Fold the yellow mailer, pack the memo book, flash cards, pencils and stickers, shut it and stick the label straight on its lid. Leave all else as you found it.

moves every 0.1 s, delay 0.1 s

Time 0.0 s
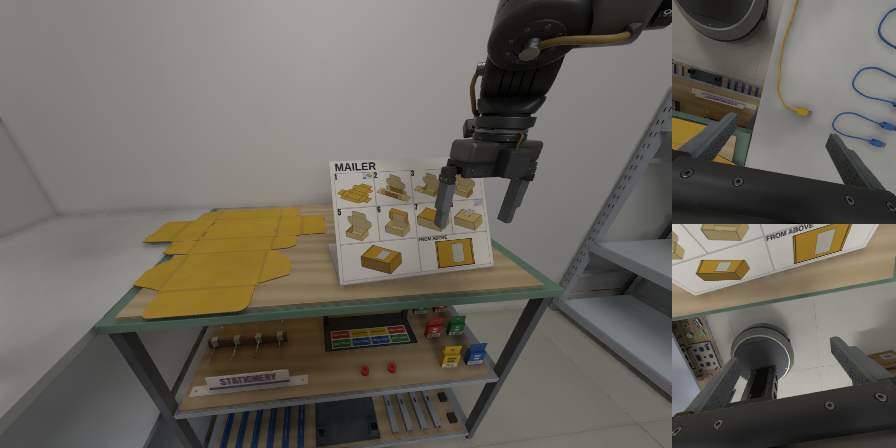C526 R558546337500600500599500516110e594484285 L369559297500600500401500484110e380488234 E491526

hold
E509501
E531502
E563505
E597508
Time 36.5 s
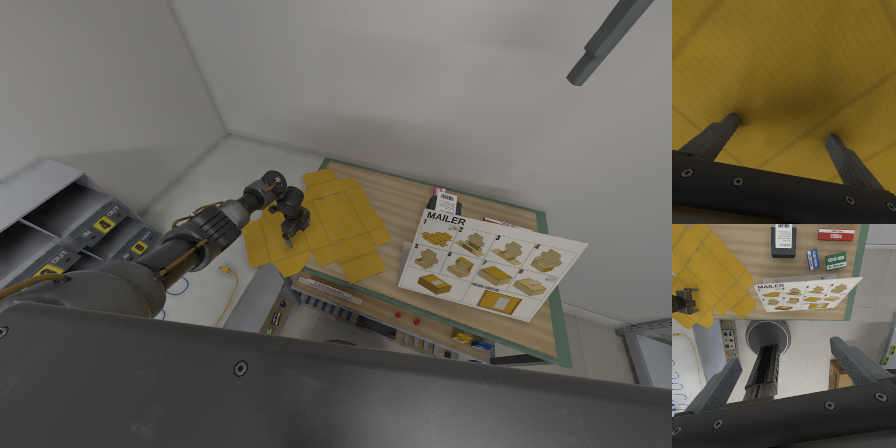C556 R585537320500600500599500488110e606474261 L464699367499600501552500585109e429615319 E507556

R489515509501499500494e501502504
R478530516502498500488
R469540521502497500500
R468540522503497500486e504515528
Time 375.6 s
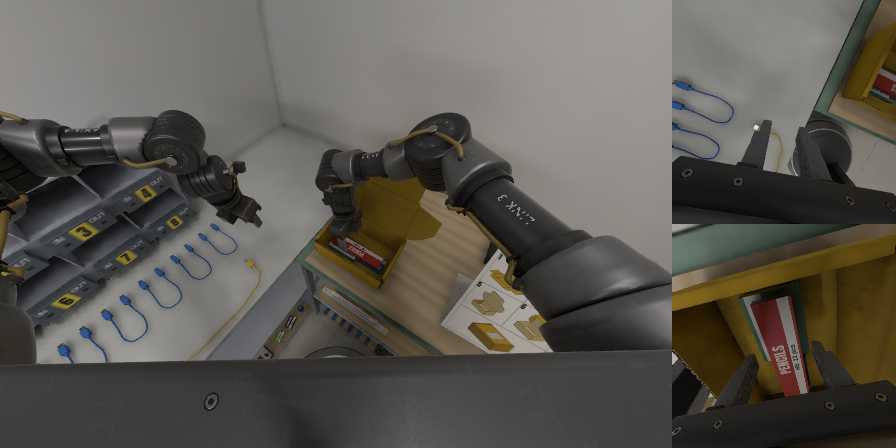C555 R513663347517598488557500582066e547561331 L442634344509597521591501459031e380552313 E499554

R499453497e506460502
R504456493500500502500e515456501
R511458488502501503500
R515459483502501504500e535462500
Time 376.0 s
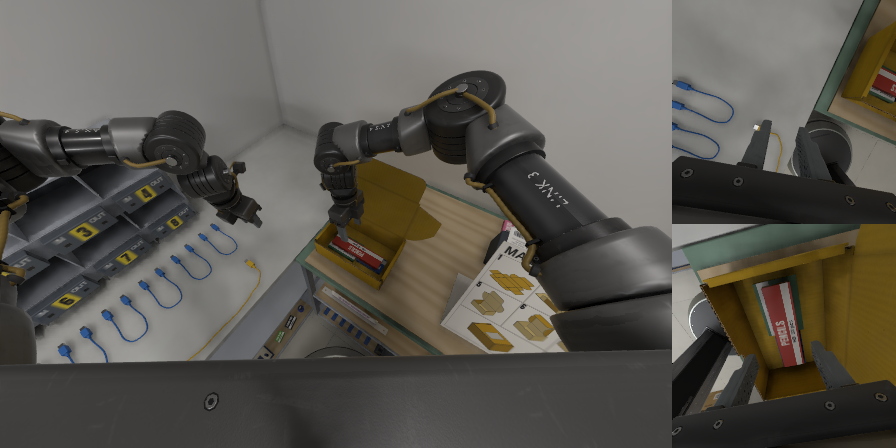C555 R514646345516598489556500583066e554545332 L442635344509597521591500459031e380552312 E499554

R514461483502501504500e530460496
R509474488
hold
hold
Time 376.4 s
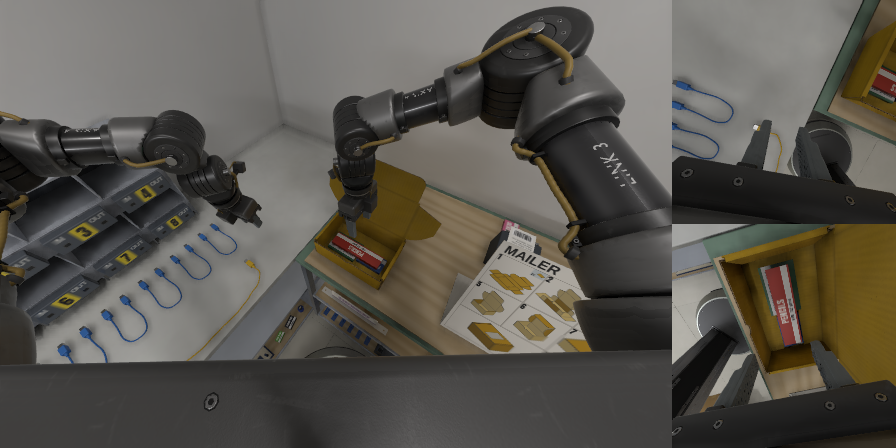C554 R518632340511599492557500582066e561534331 L441634344509597521591501459031e380552313 E499554

R499501501500500500500
hold
hold
R519494493501500500505
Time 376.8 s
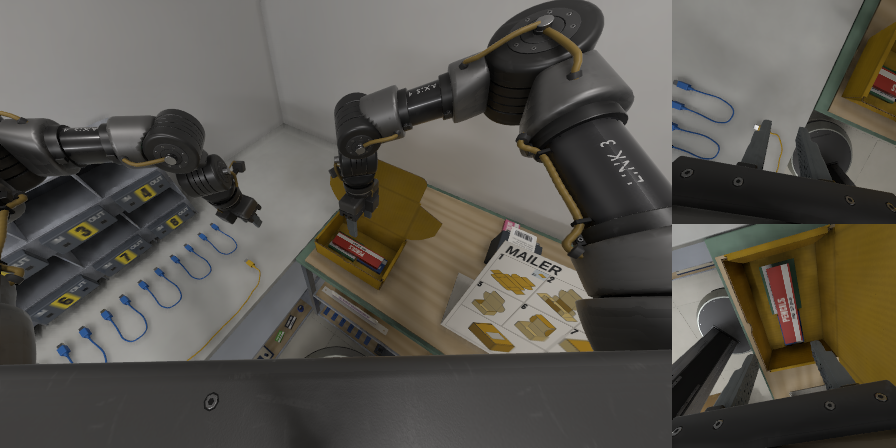C555 R518633339511599492557500582066e562534331 L442634344509597521591501459031e380552312 E499554

R536488487501500500504
R548484484502500499500e547481494
R548483483502500499506
R547484483
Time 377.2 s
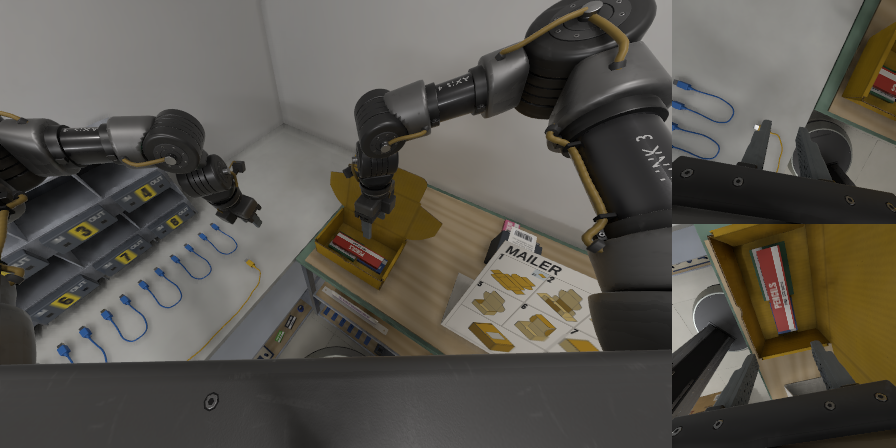C555 R531629335512599494557498582066e577529329 L442634344509597521591500459031e380552312 E499554

R547484482501501499504
R547485483502501499500
R548486485502501499500e545485480
R550489496504503498500
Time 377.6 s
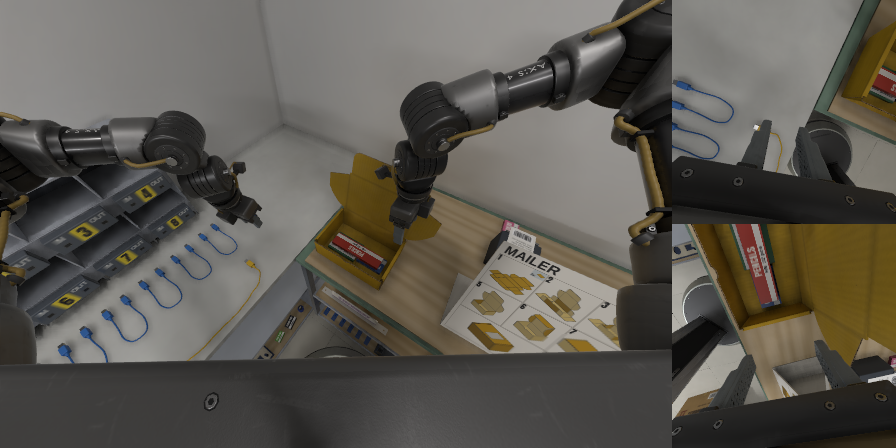C555 R550623328512599497557495582074e596524323 L442635344509597521591500459031e380552312 E499554

R552491509506506497500
R552493518508508496500
R553494521509509496500
R553494520509509496500e535499479
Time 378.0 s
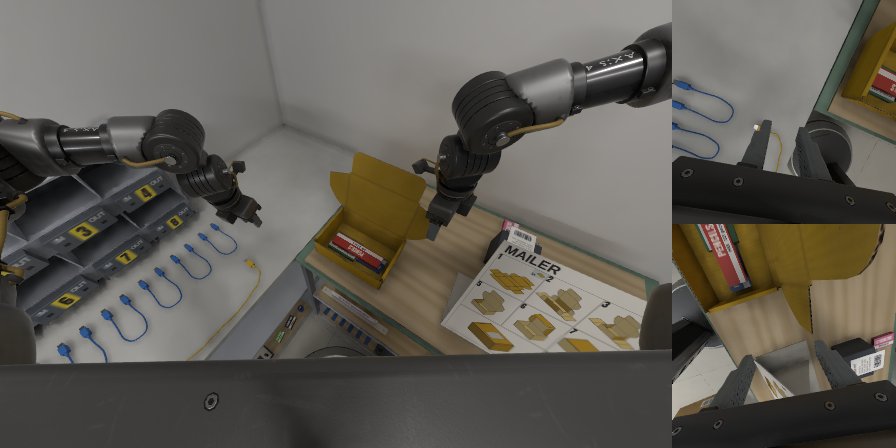C555 R569619332516599504563486576074e611522315 L442634344509597521591501459031e380552313 E499554

R551495519509509497500
R545500517508511499500
R538505515507514501500
R534507514507516502500
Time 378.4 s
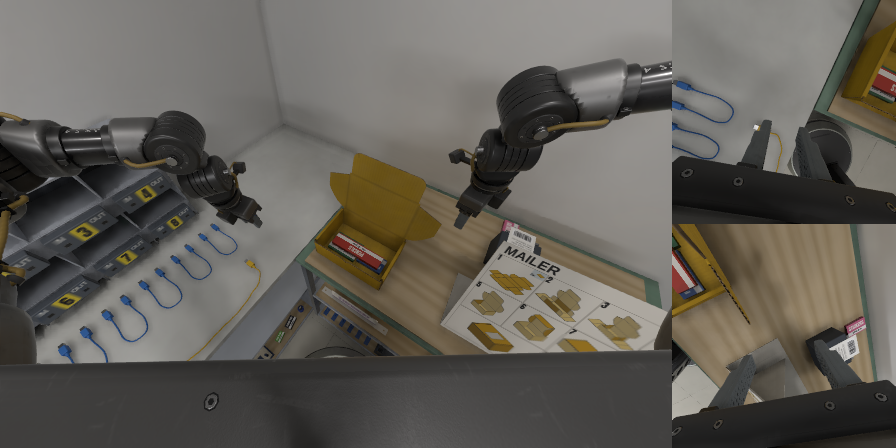C554 R588619339519597513573477565074e624525307 L442635344509597521591501459031e380552313 E499554

R533508514507516503500e522510483
R534508513507516503500
R535507513507516503500
R535506513508516503500
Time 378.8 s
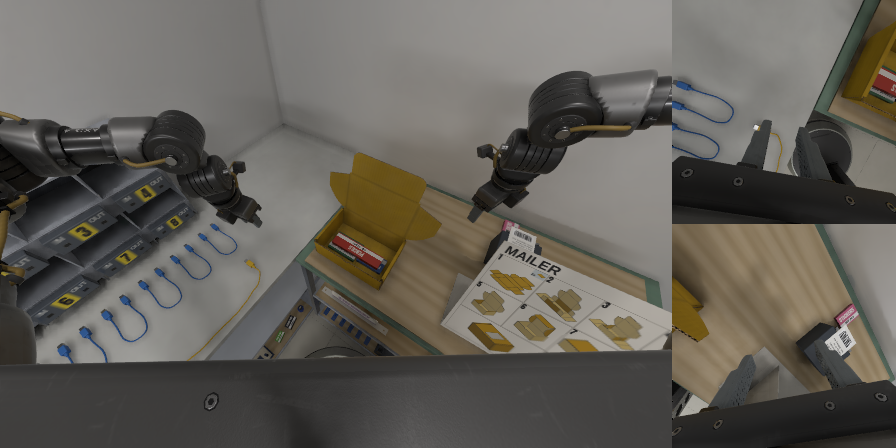C555 R601621345519597517586475545074e633528300 L442634344509597521591501459031e380552312 E499554

R535507514508516503500
R535508514507516503500
R534509513507516503500
R537513513506517504500
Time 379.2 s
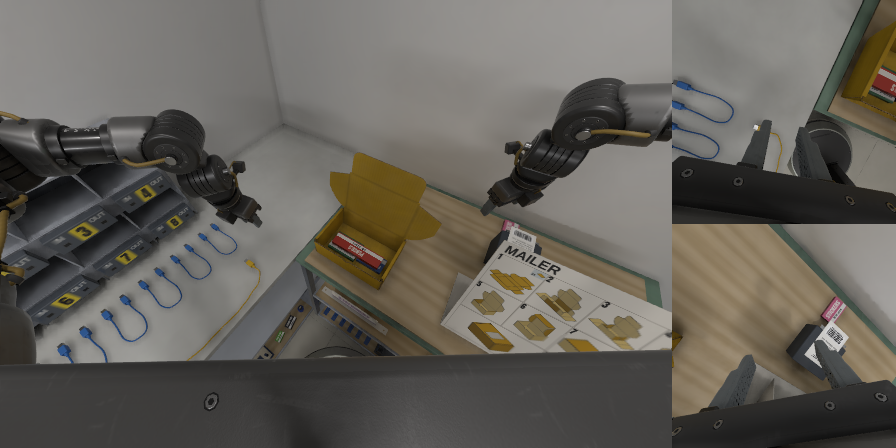C555 R613624350519596522593476526074e638533296 L442634344509597521591501459031e380552313 E499554

R540518513506519505500
R543522512505519506500e516528485
R544524511505519506500
R546525511505519507500
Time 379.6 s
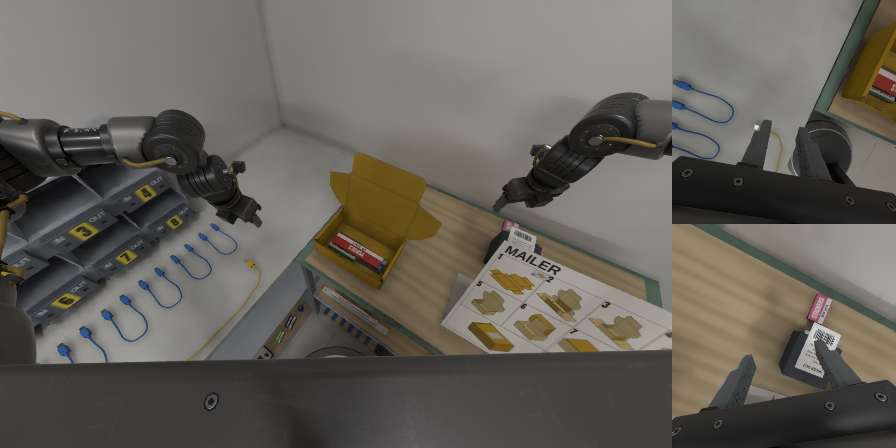C555 R630632355518595524598482497074e646544289 L442635344509597521591501459031e380552313 E499554

R545525512506519507500
R544524513506519507500
R541522512505518506500
R527515509504512504500
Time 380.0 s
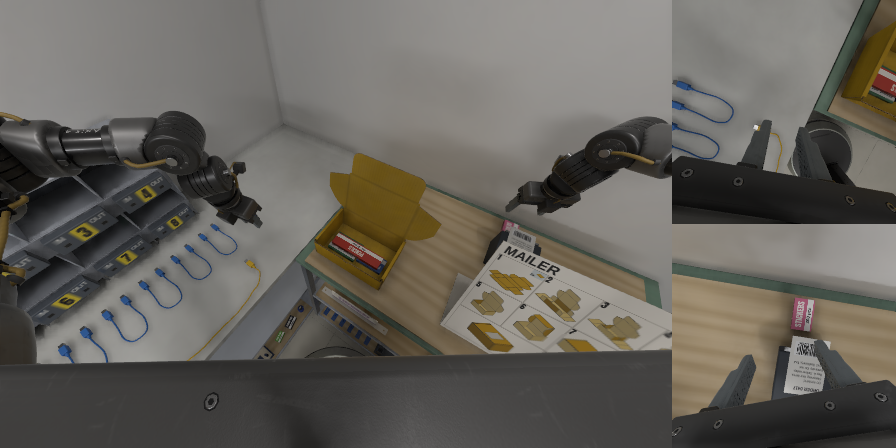C555 R648642360516595526595492471074e647551287 L442635344509597521591501459031e380552313 E499554

R511506504502505501500
hold
hold
R498499500
